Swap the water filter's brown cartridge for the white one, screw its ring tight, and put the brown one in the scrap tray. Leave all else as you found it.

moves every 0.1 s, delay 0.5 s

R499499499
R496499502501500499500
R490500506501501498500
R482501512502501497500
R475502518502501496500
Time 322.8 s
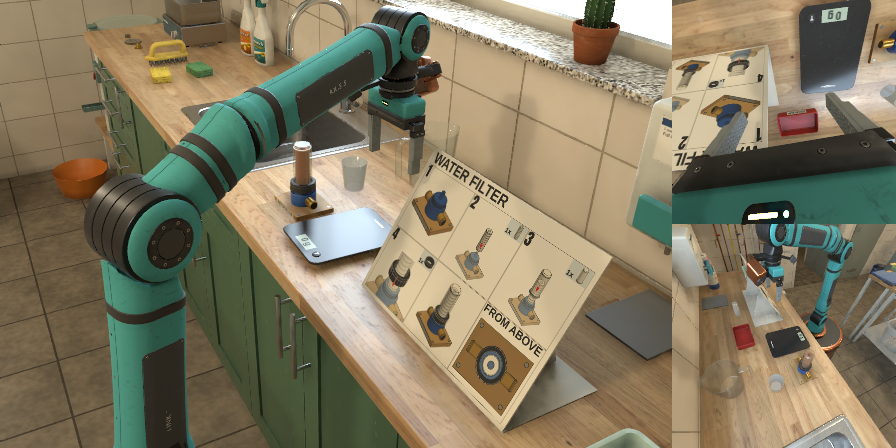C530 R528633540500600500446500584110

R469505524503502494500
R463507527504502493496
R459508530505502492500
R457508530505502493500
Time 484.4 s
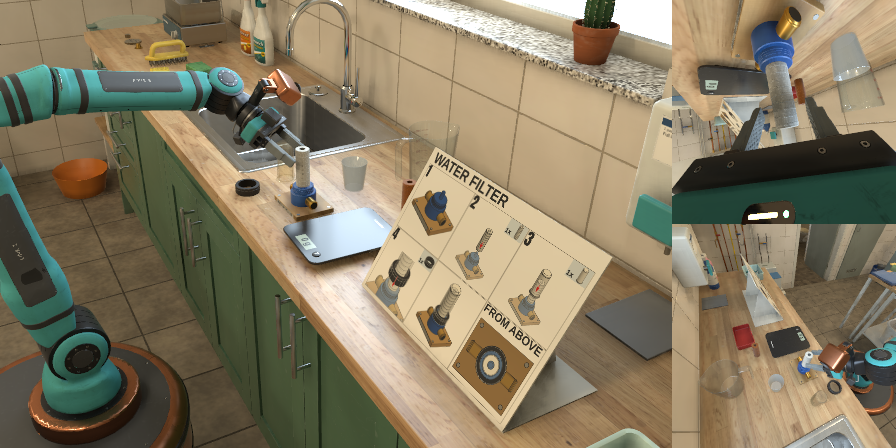C530 R480662606576557469538500593058

hold
hold
hold
hold
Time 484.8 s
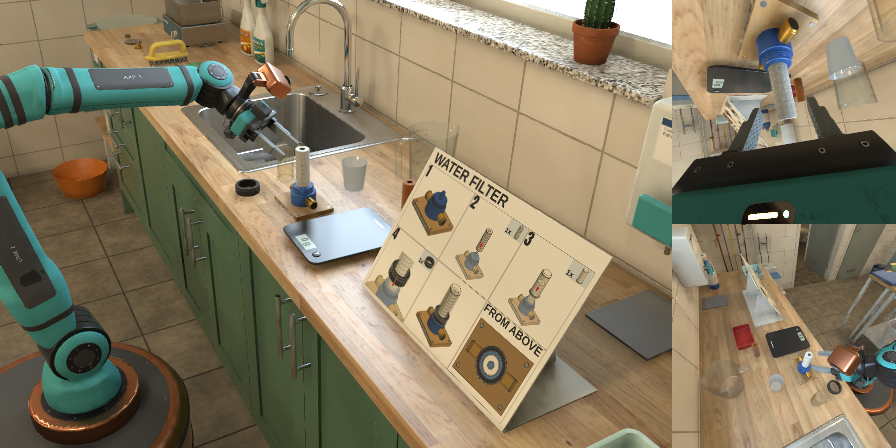C530 R474659608576557469538500593062

R495499502
R490499505500500500504
R484498510
R479498514
R476497520
R474497524
R474497528
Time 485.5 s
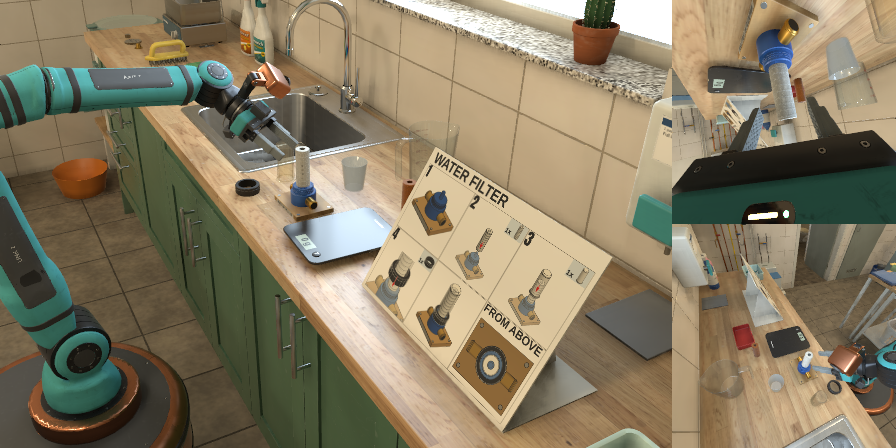C530 R474659608576557469538500593062

R475499530
R478501531
R481504532500500500503
R486507533
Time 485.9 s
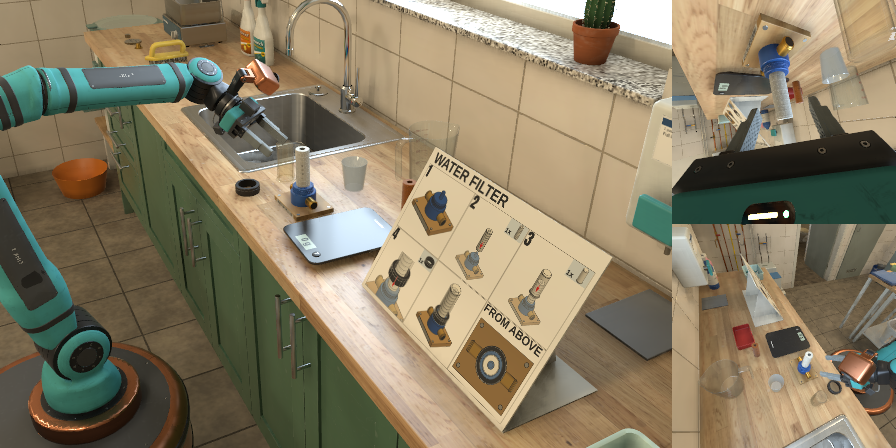C530 R468658613576557469538500593066

R491511534
R497515533
R502518530
R505520524
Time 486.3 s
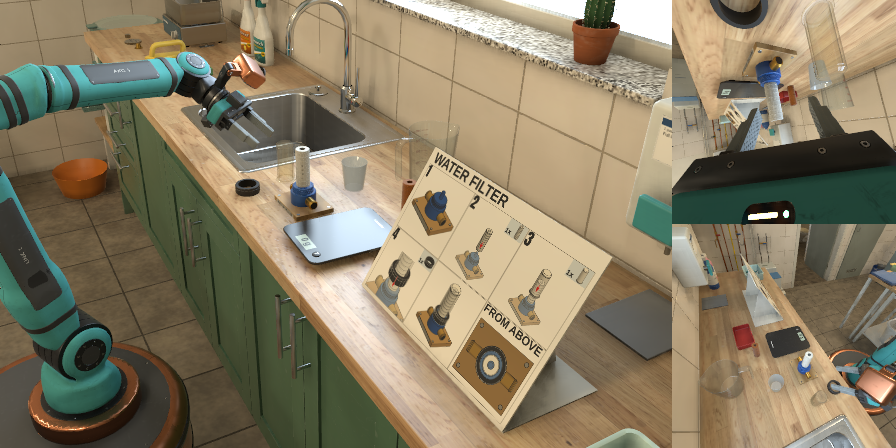C530 R459658624576557469538500593066

R507520517501500501504
R506517509
R504513504
R501507501500499500497
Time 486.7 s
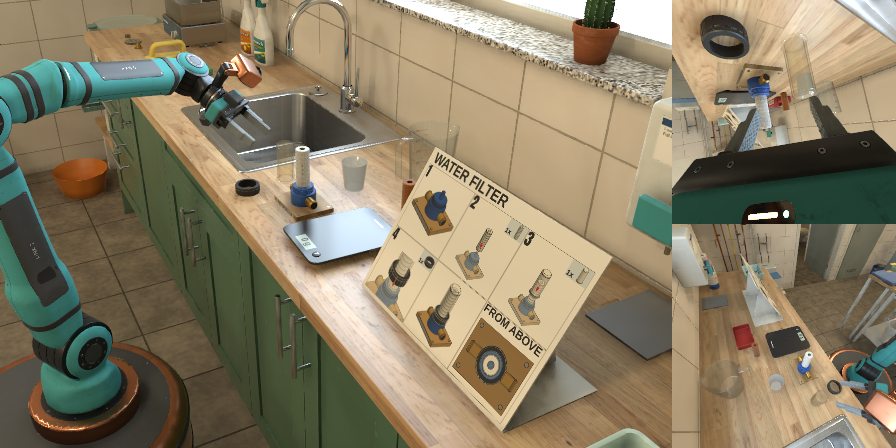C530 R455663637576557469538500593069

hold
hold
hold
hold
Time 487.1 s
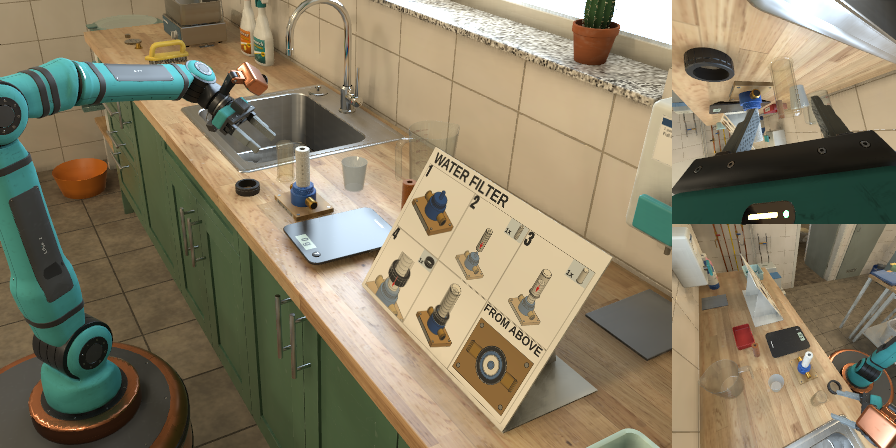C530 R458670644576557469538500592073

hold
R501500498
R504502497500500500503
R507505496
R511506495500501500494
R515507493
R518508491
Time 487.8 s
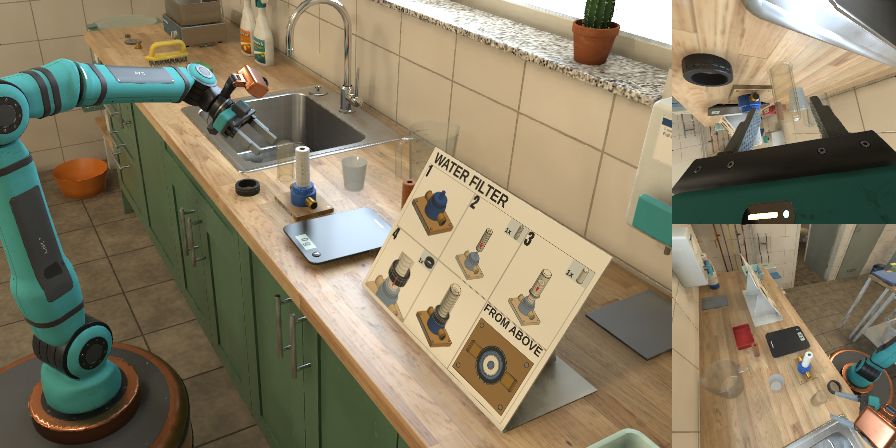C530 R458671644576557469537500593070

R518508491
R517507491500499499496
R516505493
R514504493
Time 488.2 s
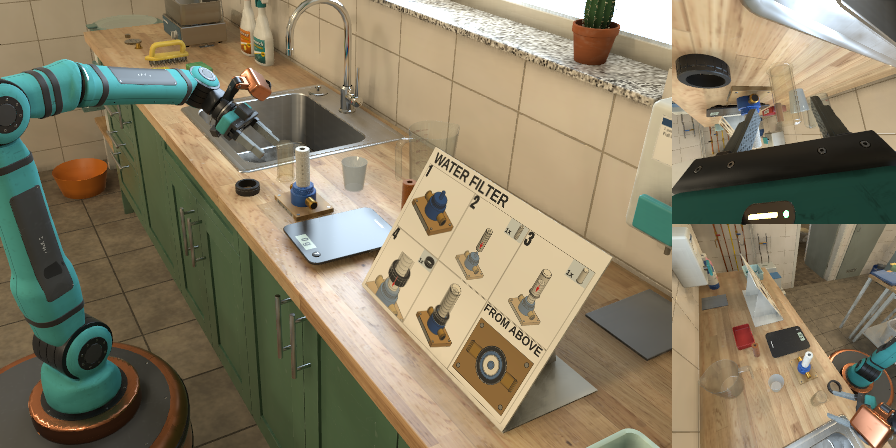C530 R460673643576557469537500593071

R510503495
R506502496
hold
hold
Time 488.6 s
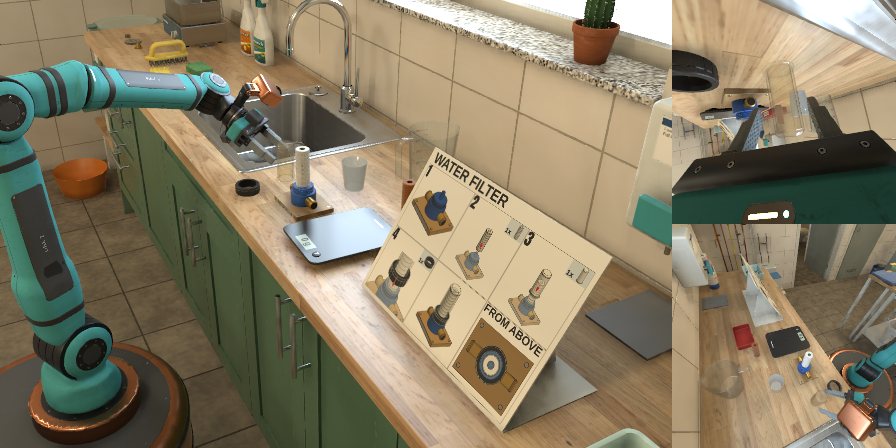C530 R467676640576557469538500593063

hold
R500499499500500500460
R500499499500500500460
R500499499500500500460
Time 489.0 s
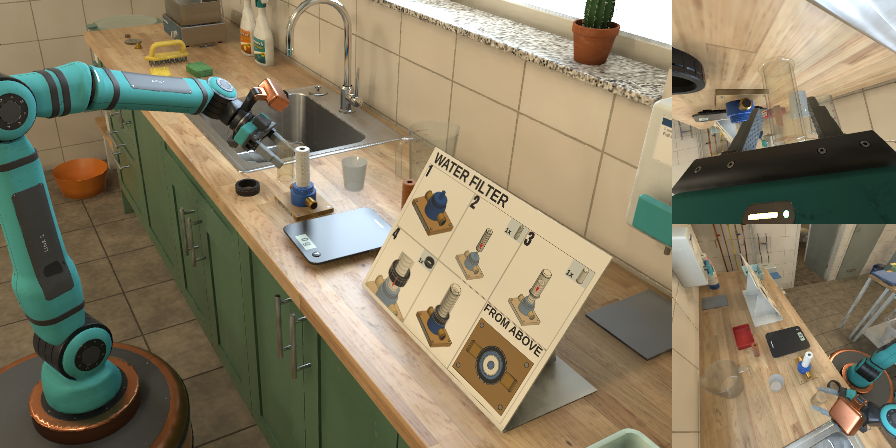C530 R471678639576557469537500593063

R499499499500500500460
R499498499500500500490
R499498499500500500490
R499499500501500500490
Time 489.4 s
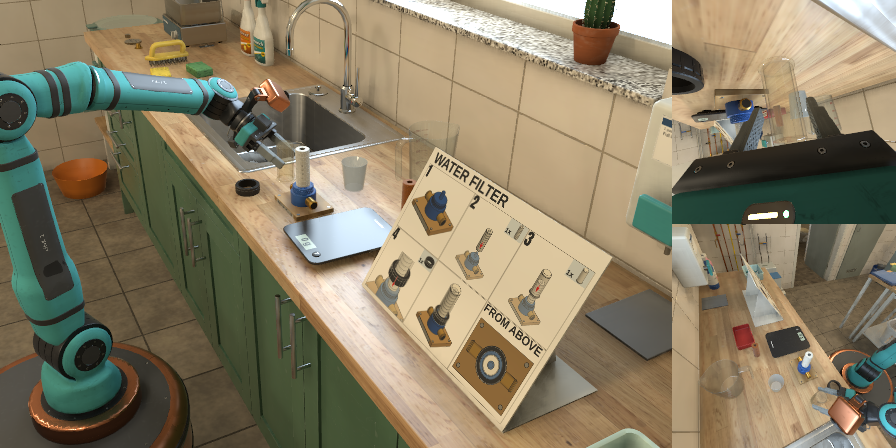C530 R472678638576557469537500593049

R499499500
hold
hold
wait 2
R500494499
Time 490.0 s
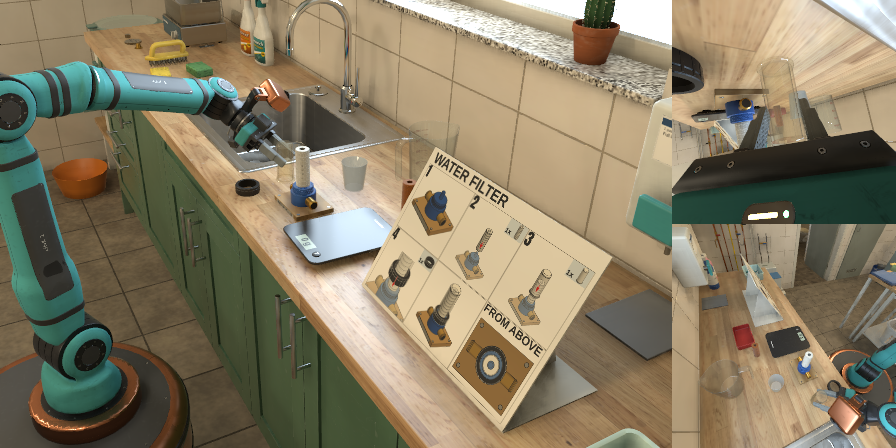C530 R472678638576557469537500593042

R500488499
R500479498
R500472498
R500464498
R499459498
R499455496
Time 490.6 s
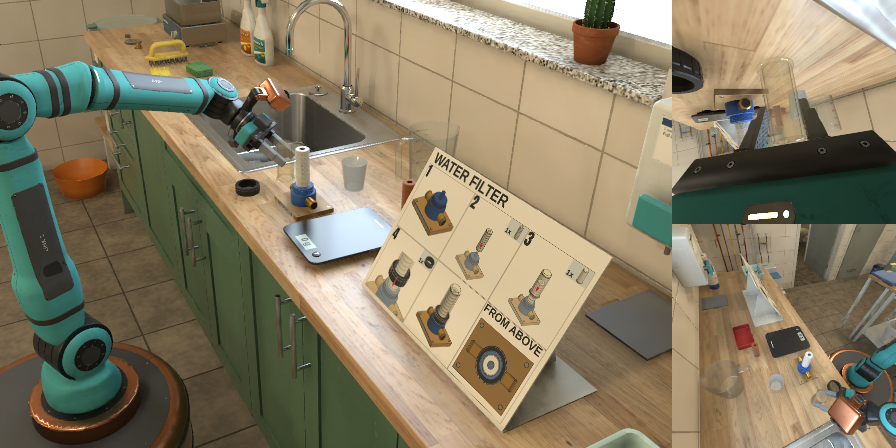C530 R472677638576557470537500593042

R500454493
R502455490
R503457488
R504460483
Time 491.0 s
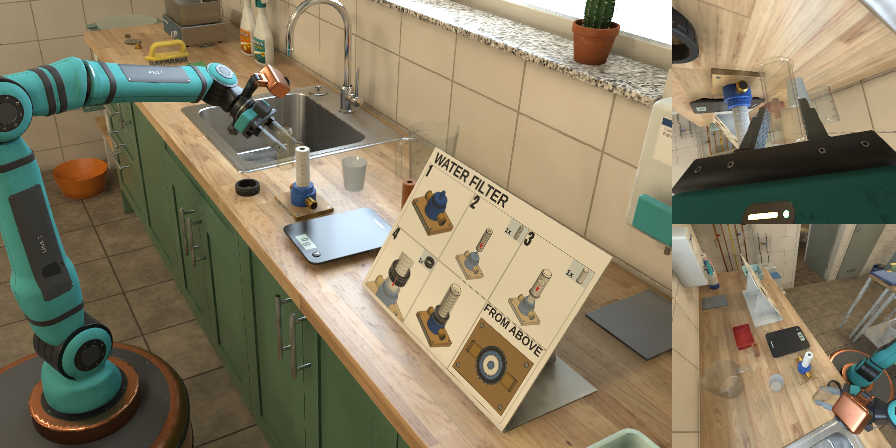C530 R472667638576557470537500593042

R506463477
R508470470
R511477464
R513485461
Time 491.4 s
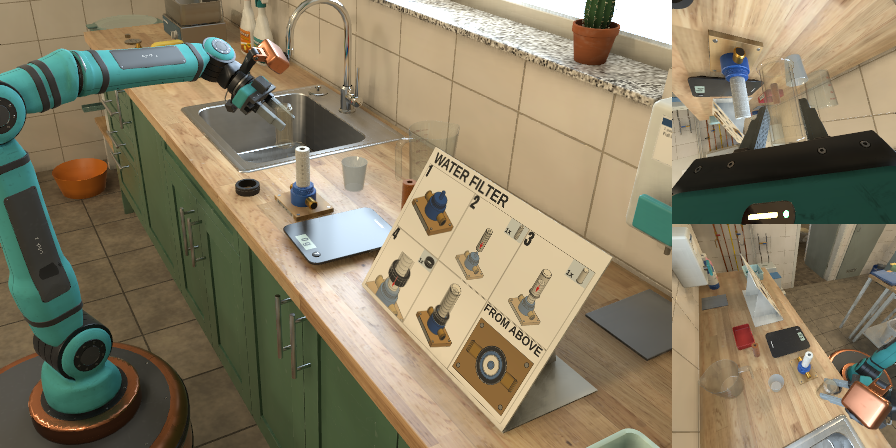C530 R472651636576558470537499593042

R514488460
R514491460
R515494462
R513499465
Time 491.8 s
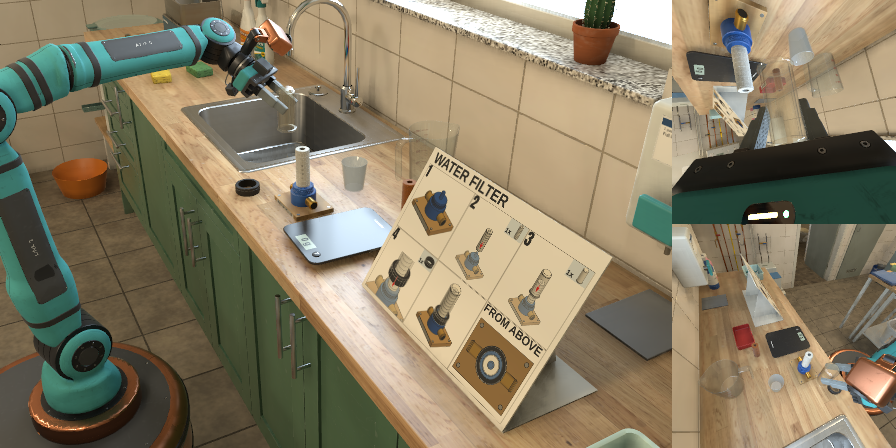C530 R475639627576558470537499593042

R511503471
R507507480
R503509490
hold
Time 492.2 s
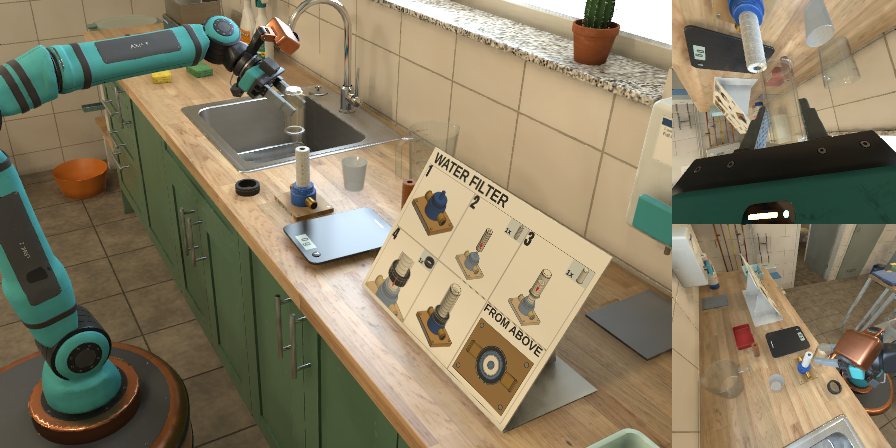C530 R480635613576558470537499593042

R499503499
hold
hold
hold
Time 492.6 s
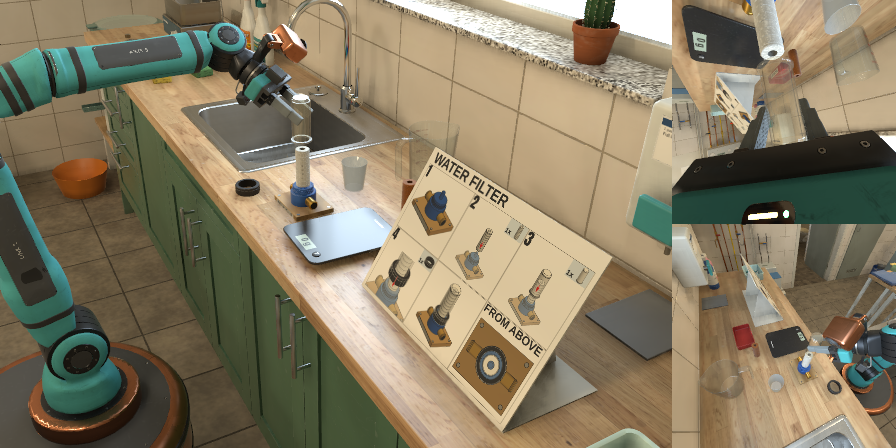C530 R484637603576557470537499593042

R499501500
R500503500
R500506500
R500509500
R499512500
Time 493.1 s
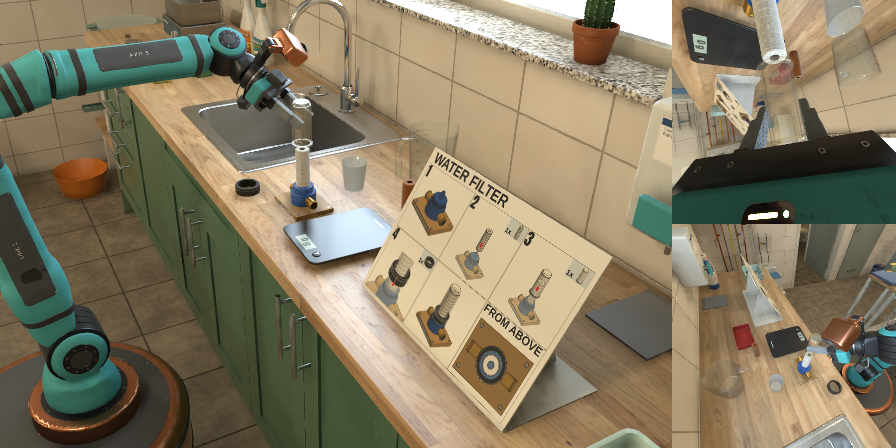C530 R485639603576557470537499593042

R499515500
R499518499
R499520499
R498521499
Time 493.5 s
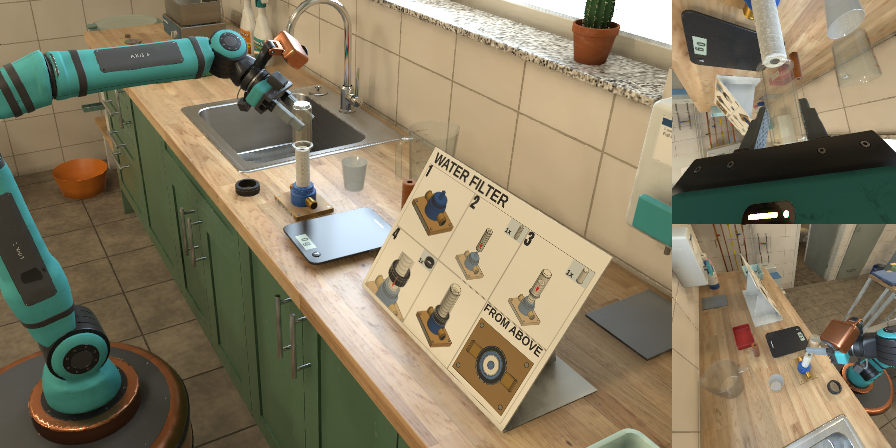C530 R485640603576557470537500593042

R497523500
R497523500
R498522500
R499519499
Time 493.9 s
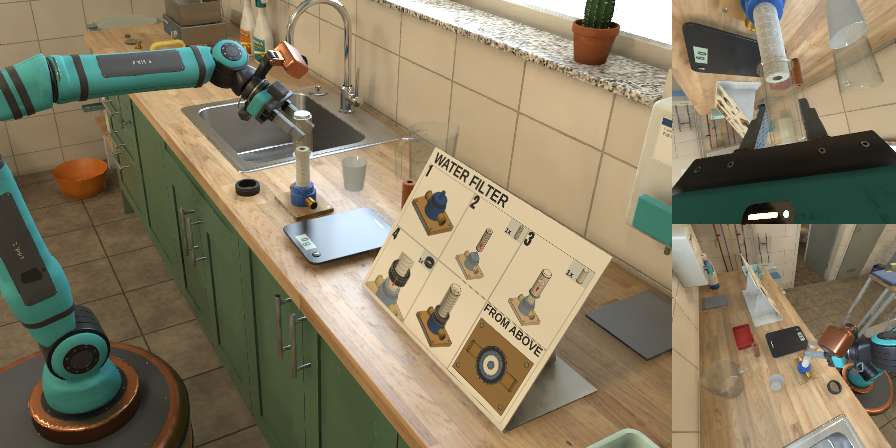C530 R485646603576557470537499593042

R499518499
R499516499
R499514499
R500510499
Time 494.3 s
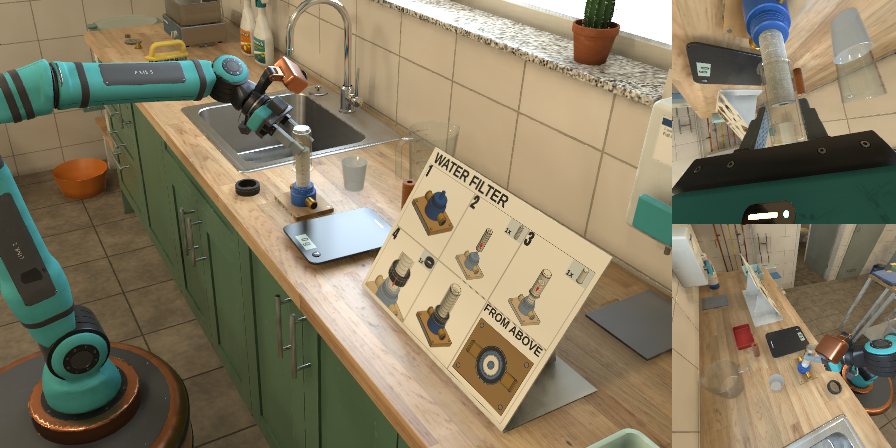C530 R484655603576557470537499593042

R500506499
R500504499
hold
R499503500
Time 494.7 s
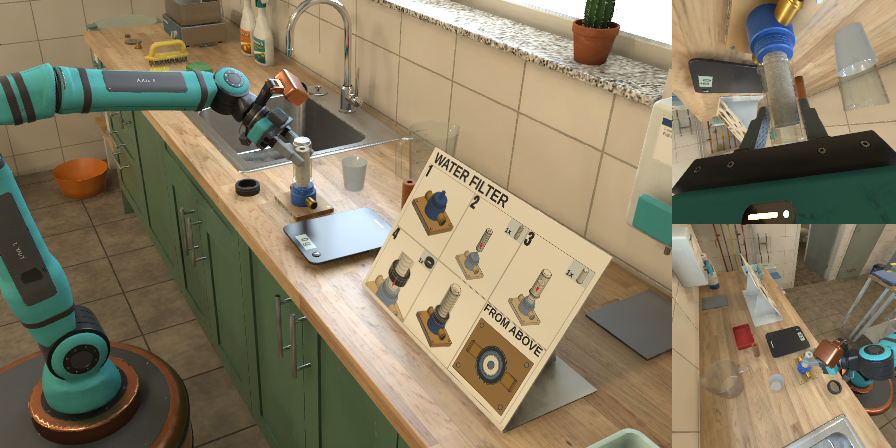C530 R484662603576557470537500593042

hold
hold
R499501500
R499500500
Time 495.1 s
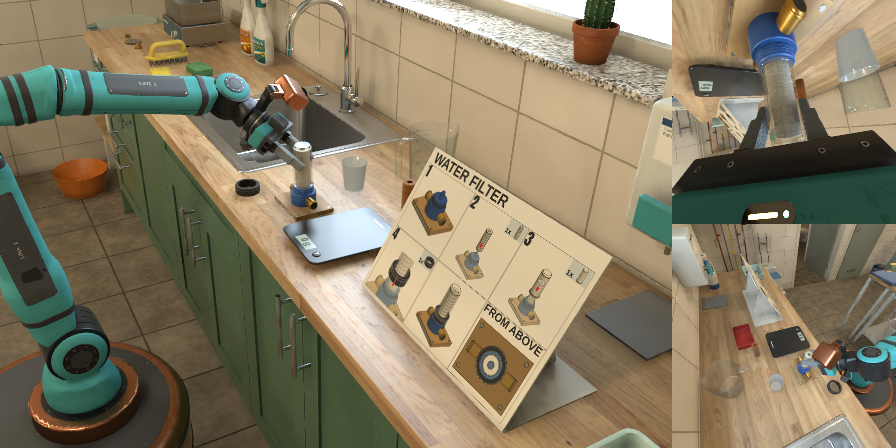C530 R485664603577557470537499593042

R499500501
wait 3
R499498500
R499497500
R499498500
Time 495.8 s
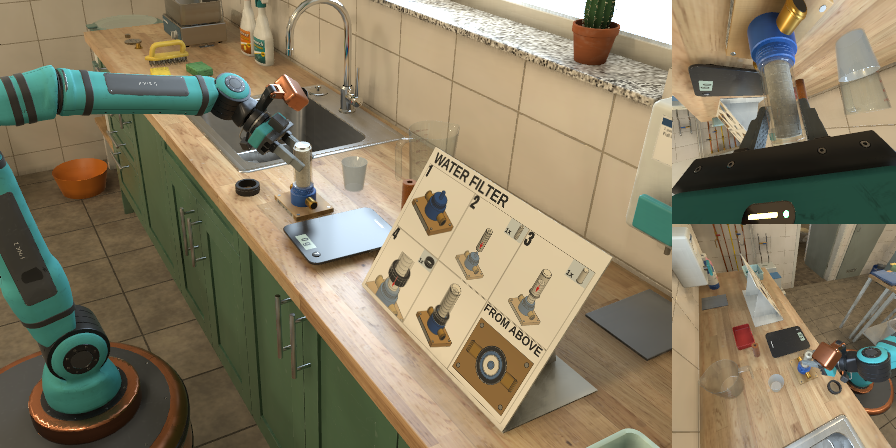C530 R485664603576557469537500593042

hold
hold
R500499500500500500528
hold
hold
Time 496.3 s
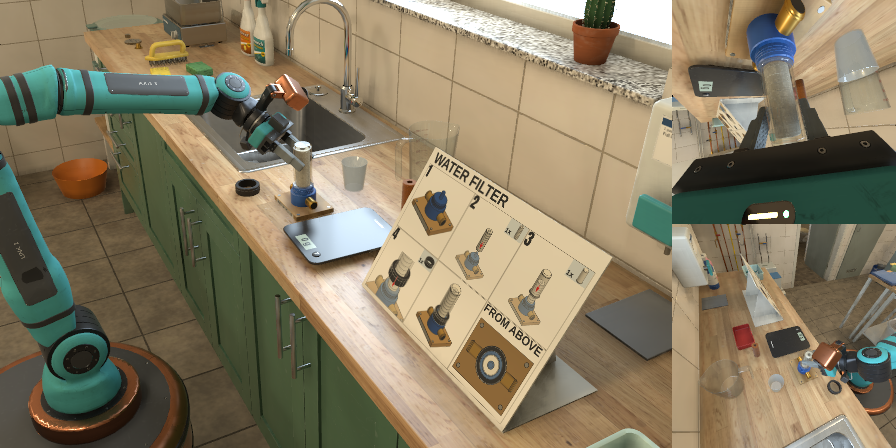C530 R485664604576557470537500593042

hold
R497498500
R495497501
R491495503
R486493505500500500504
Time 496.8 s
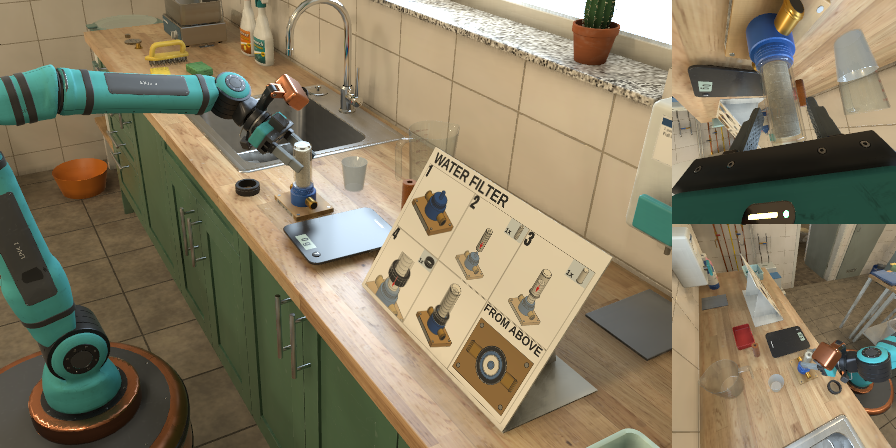C530 R485664604576557470537500593070

R482492507
R478491508
R479491507
R480490507
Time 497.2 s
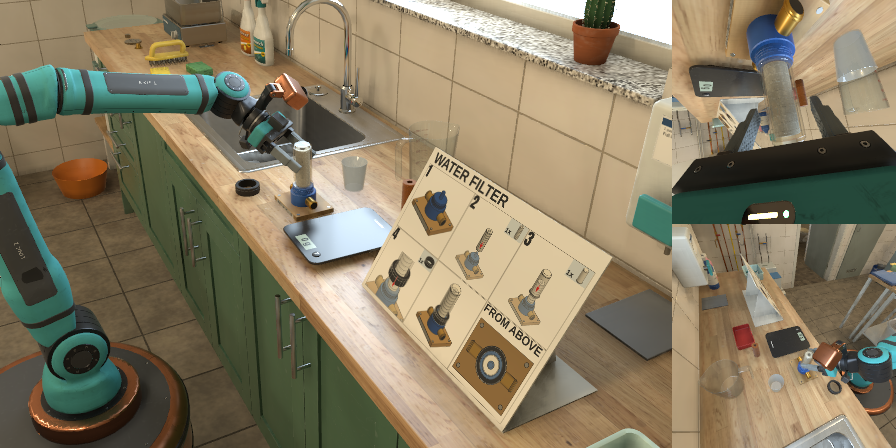C530 R484664604576557470537500593070

R485492505
R491496503500500500503
hold
R499499499500500500494
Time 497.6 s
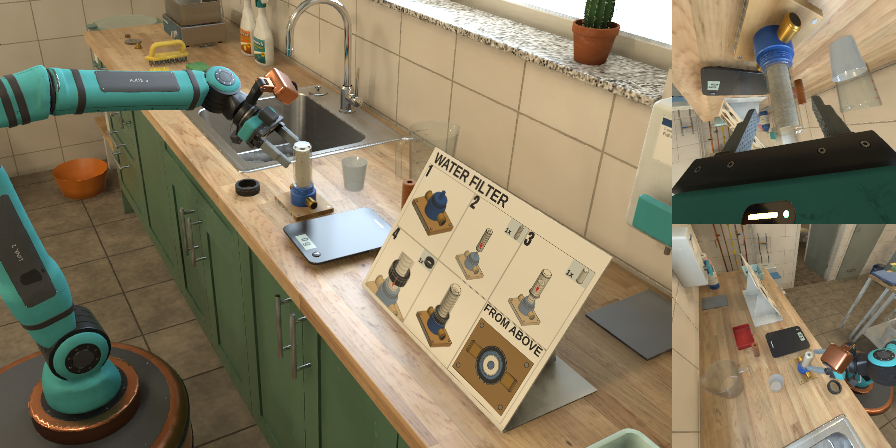C530 R479661606576557470537500593074

hold
hold
hold
hold
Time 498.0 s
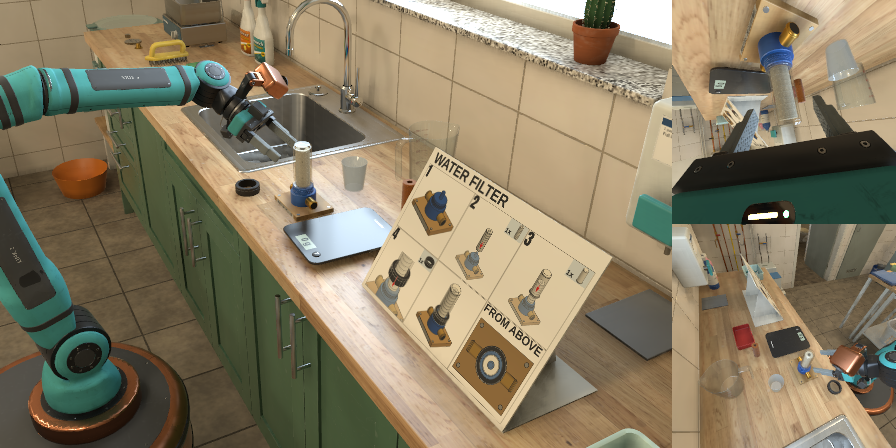C530 R473659608576557470537500593077

R497499501500498500500
R494499502500495500505
R490499503500491500500
R486500503500487500500
R483501504500484500497
R481502506500481500500
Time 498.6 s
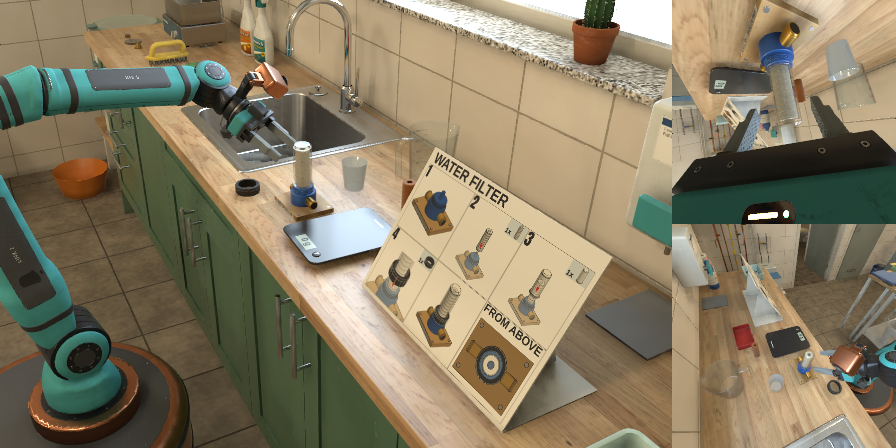C530 R473659608576557470537500593071

R481503506500480500500
R482504506501480500500
R483506505501480500500
R483506505501480500503
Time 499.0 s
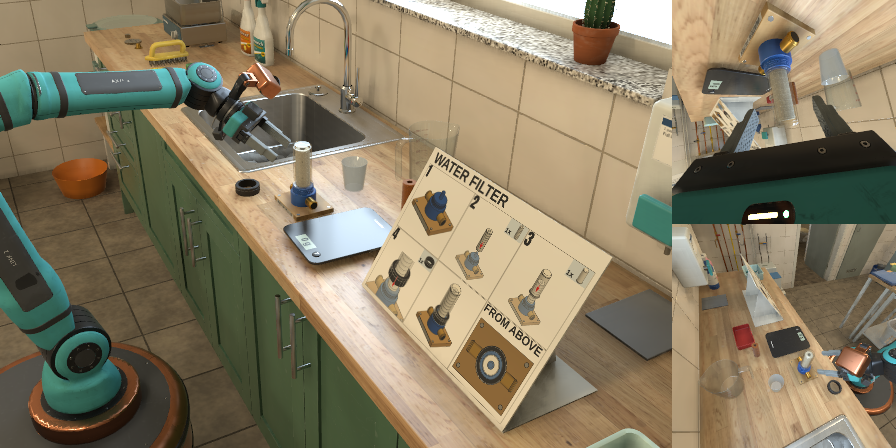C530 R469659610579557479526500597076

R484506505500480500500
R485506505500480500500
R487506504500481500500
R488505503501483500500
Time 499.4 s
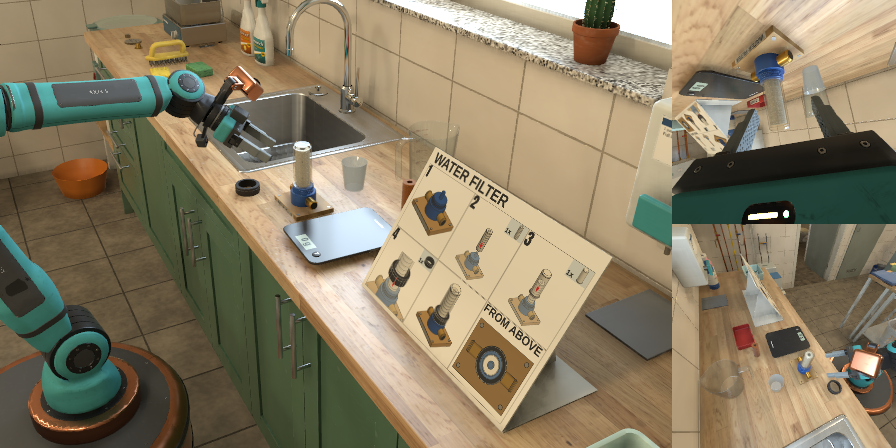C530 R463661612582557498502500600073

R489504502501485500500
R491504503500486500500
R492505503500487500500
R493506502500487500505
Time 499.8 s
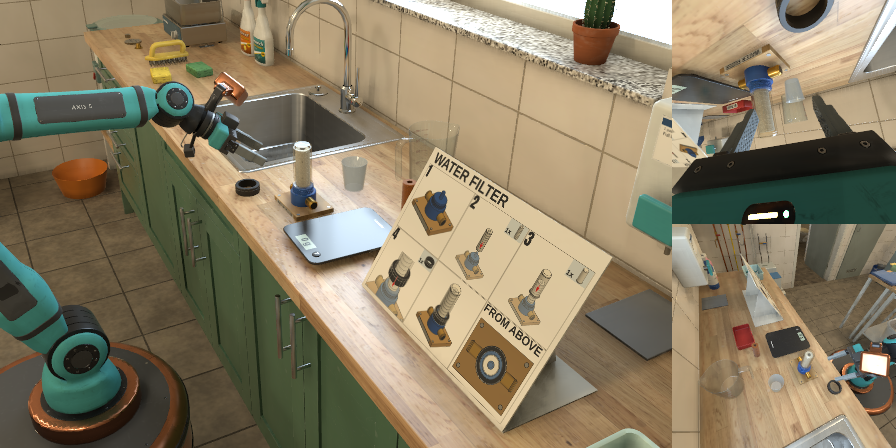C530 R458663614580557519477501597076

R493506502500487500500
R494506502500487500497
R494506502500487501500
R493507503500487501500
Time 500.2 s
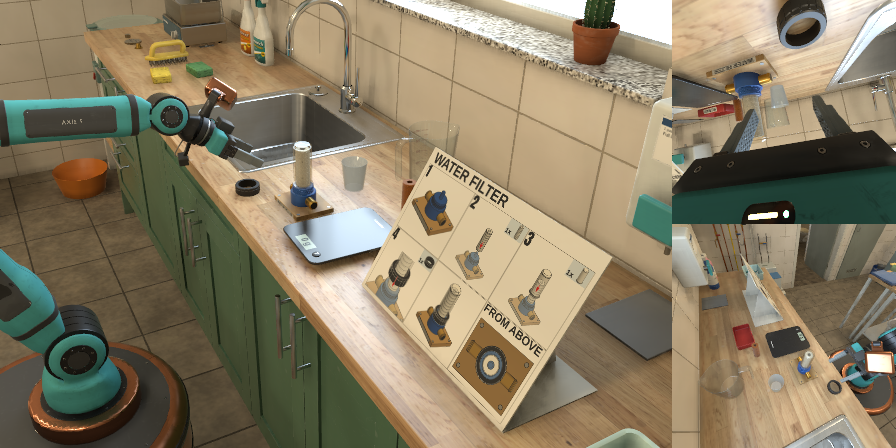C530 R454665615575557534459500591076

R493508503500485500500
R492510502500484500500
R492513502500482500500
R491516503500482500506
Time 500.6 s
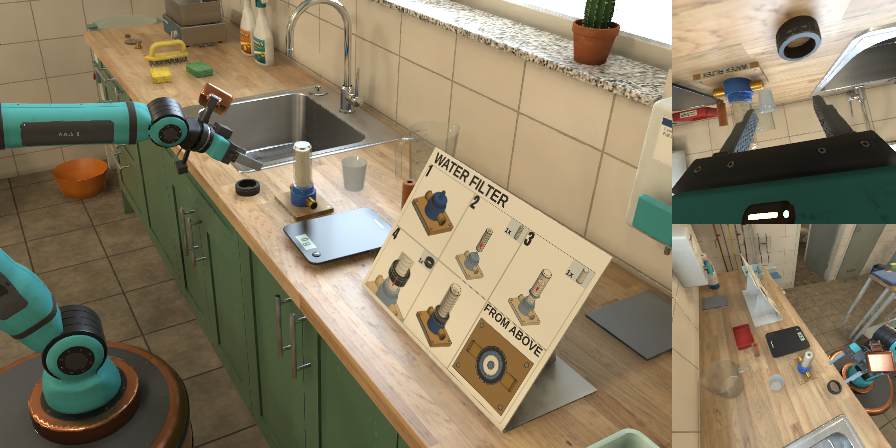C530 R452668616569557545445500584077

R489522505500482500500
R489526507500484500500
R494527510500489500495
R502524513
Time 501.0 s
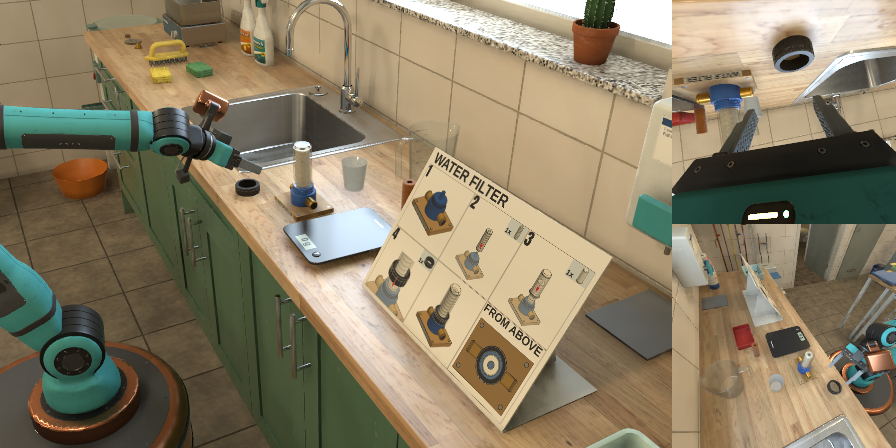C530 R449671617559557557431500572077

R506520513
R506515512
R505511509
R503508507
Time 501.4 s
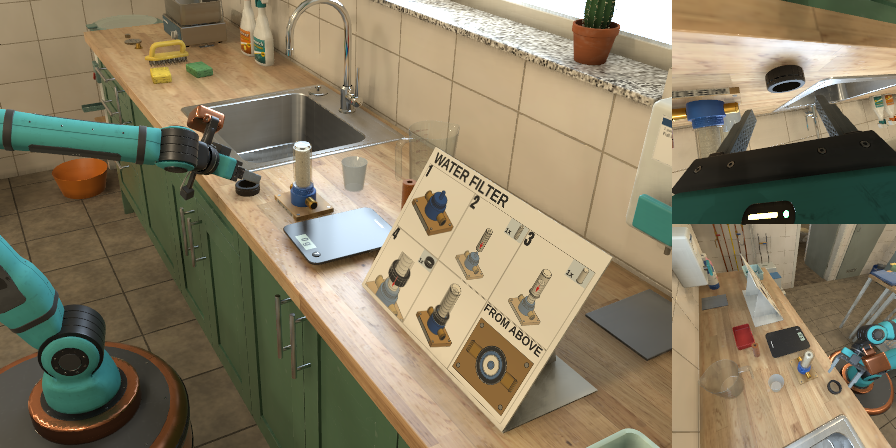C530 R445679619546557568417500556082

R503506504
R502504502
R502502501
hold
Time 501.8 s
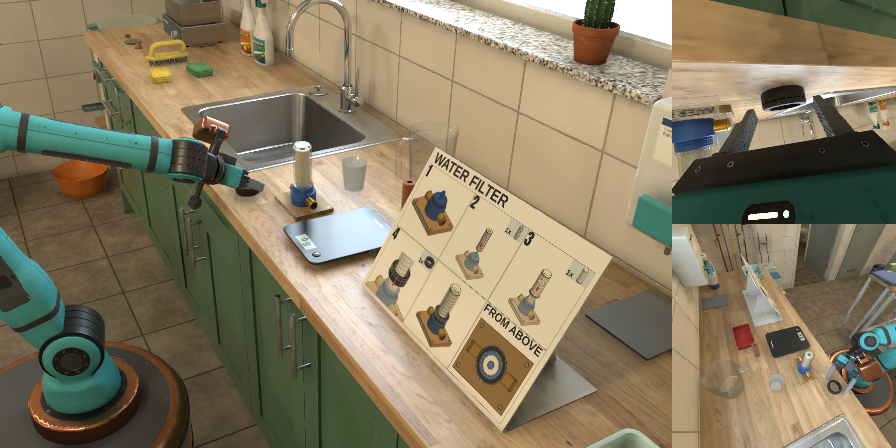C530 R447686623544557569416500554078

hold
hold
R499499499500499500460
R499499499500499500460
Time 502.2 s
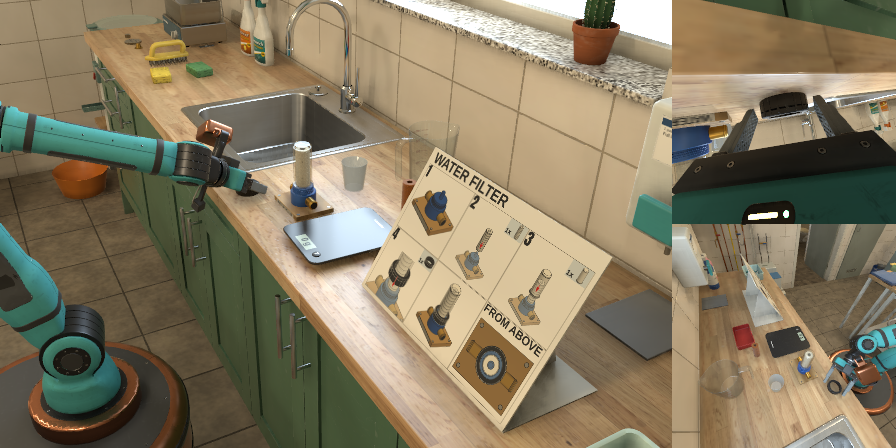C530 R449689625544557569416500554078

R499499499500500500460
R499499500500500500490
R499499500500500500490
R500499500500500500490
hold
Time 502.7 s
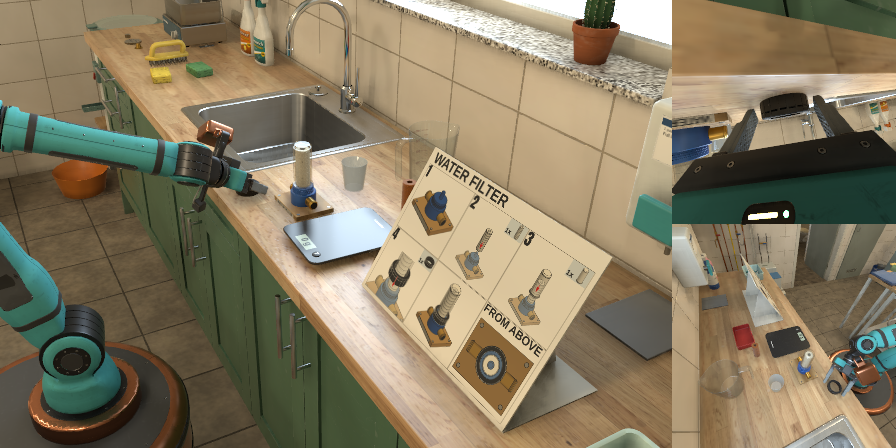C530 R449689625544557569415500553069

hold
R499499499
hold
hold
hold
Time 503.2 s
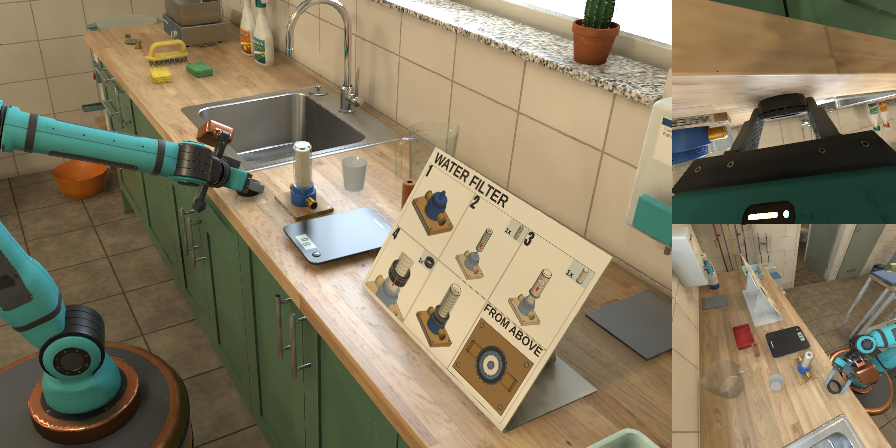C530 R449689625544557569415500553058

R499494500
R500488500
R500479500500499500500
R500473500500498500500
R500466498500496500500
R500462497500494500500
R502459496500492500500
R504459496500491500500
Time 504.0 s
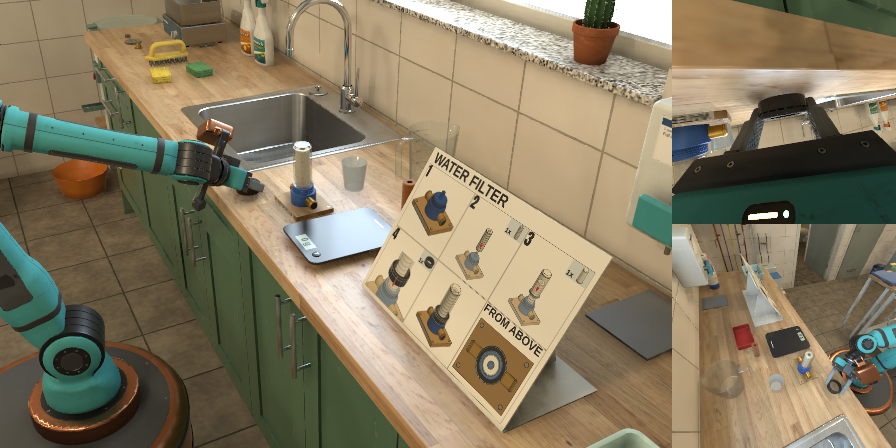C530 R449688625544557569415500553058

R506459496501489500500
R507460497501487500500
R509461496500484500500
R511463494500483500500
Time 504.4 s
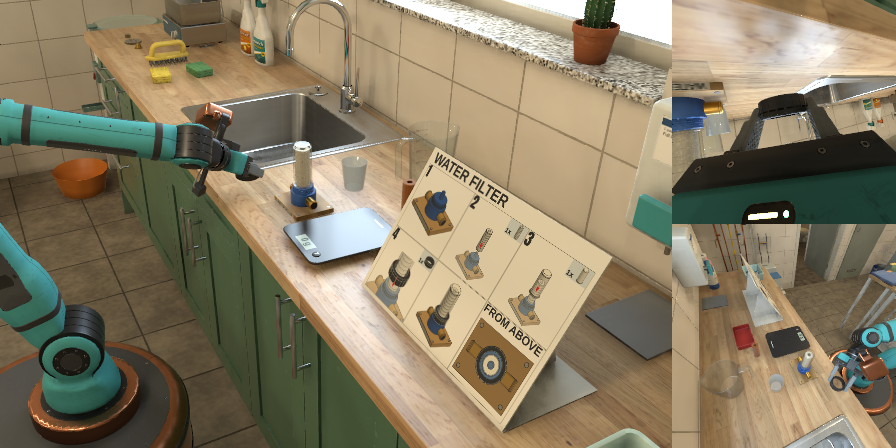C530 R449677625541558571413500550058

R513469493500482500500
R514476492501481500500
R516482491501480500500
R517486490500480500500
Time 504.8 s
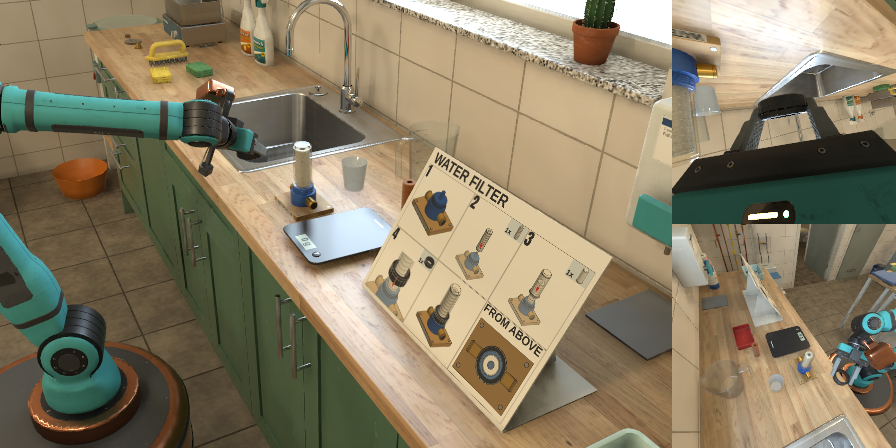C530 R451664624533557575408500540058

R518488488500481500500
R519490487500481500500
R521490486500481501500
R523491487500480501500
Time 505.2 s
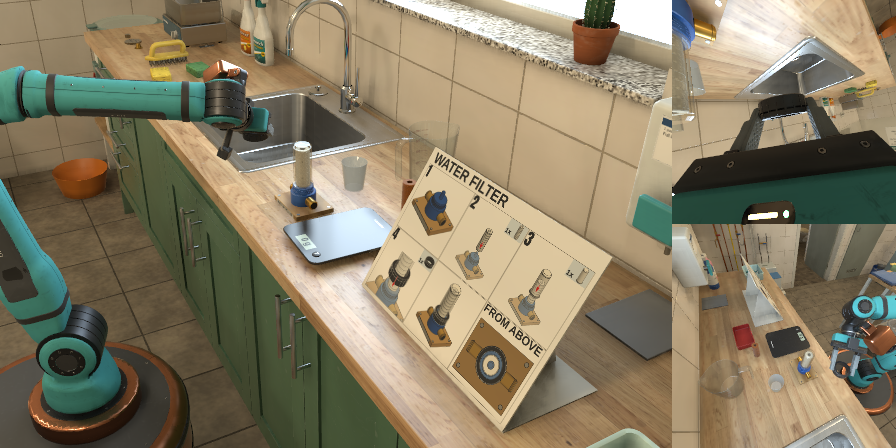C530 R455651621514558581401500517058

R524493488500480501500
R524495488500480500500
R523497488500481500500
R522499487500481500500
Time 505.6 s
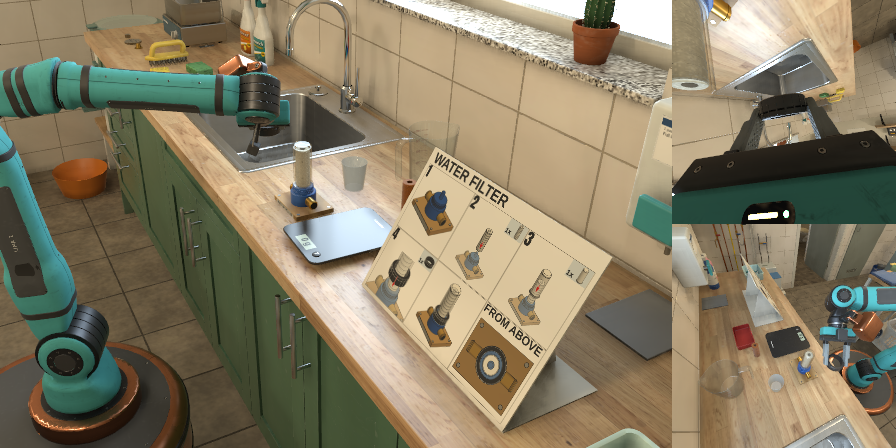C530 R462646617494557582400501493058

R519502489500483500500
R516506490500485500500
R509509495500491500500
R503510498
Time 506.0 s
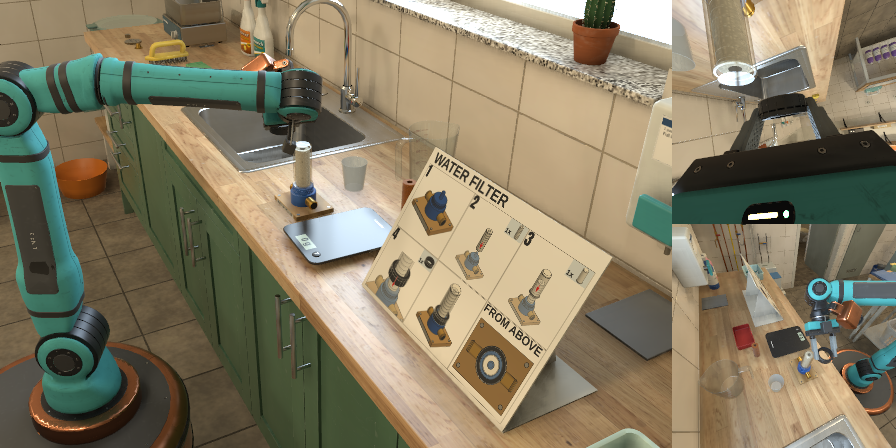C530 R471644613474557578405500469058

R498507500500499500500
hold
hold
hold
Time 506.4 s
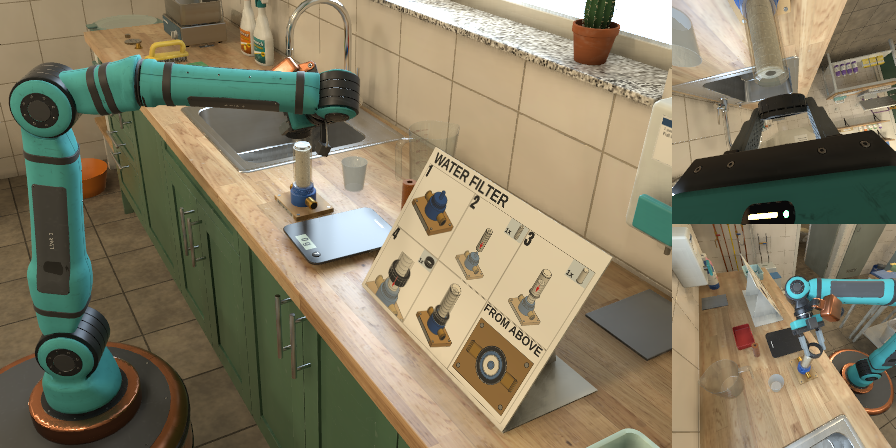C530 R479645608458558570414500449058

hold
hold
R499499501
R498499501
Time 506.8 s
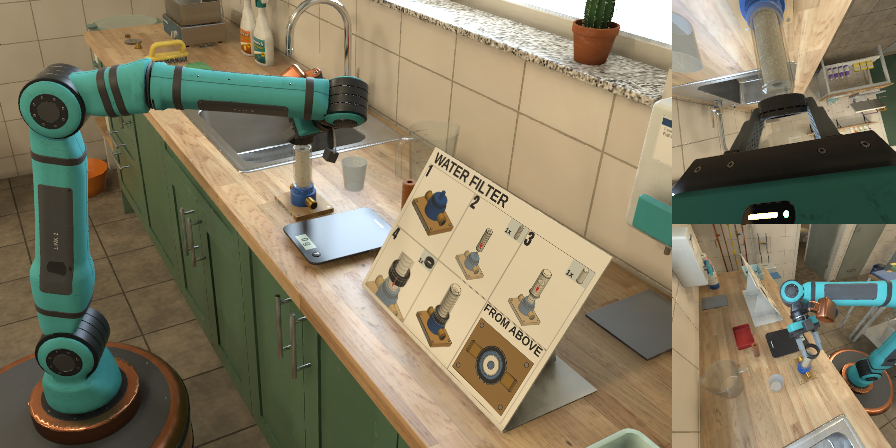C530 R480648608455557569416500446058

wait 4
R500501500
R500503500
R500505500
R498506499
R498507499
R499509499
